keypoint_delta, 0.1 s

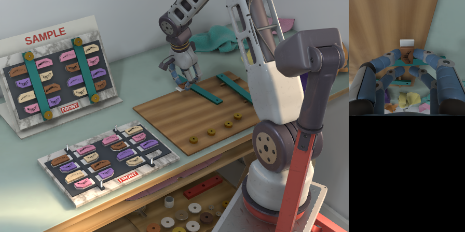R 92 984 1551, 21 96 19, -67 0 74, 20, tips 19 -17 146, 18 19 147, -18 11 144, -18 -12 144. Base. Camera 1051, 3 59 81, 100 -5 0

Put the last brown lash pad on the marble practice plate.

R483486444491500510512500488t500504499i500493498m500502501r500497501 B500500500
